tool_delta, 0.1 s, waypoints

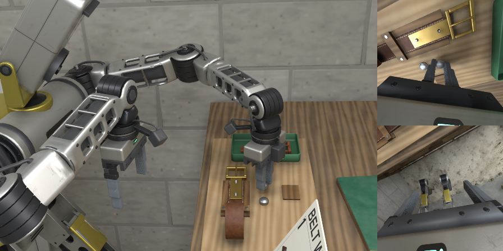R -155 602 852, 0 100 0, -31 0 -95, 110. L 139 719 1002, 0 100 0, 62 0 78, 21. Camera 764, -3 48 87, 100 6 0

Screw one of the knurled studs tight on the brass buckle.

R501499500 L508498489500500463480
